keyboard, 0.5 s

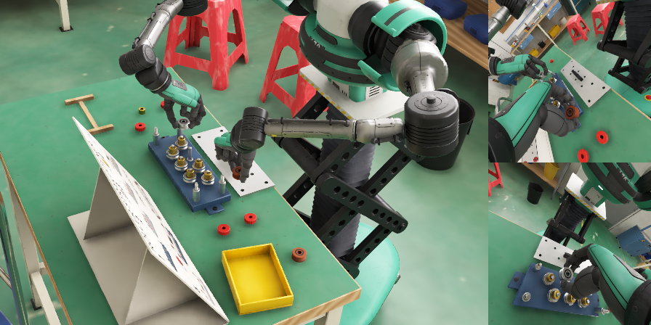R -101 943 1334, 0 100 0, 96 -1 28, 22, tips 15 27 124, 24 66 125, 7 63 125, -10 43 55, -22 42 51. L 37 944 1156, 0 100 0, 31 0 -95, 23, tips 16 -26 124, 24 -64 125, 6 -65 125, -10 -42 56, -22 -41 51. Base. Camera 1053, 3 62 78, 100 -5 0

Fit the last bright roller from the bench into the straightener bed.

R> d15 f24 s30 q11 x15 L> d30 f14 s36 q21 x15 ring 0 -1 -1
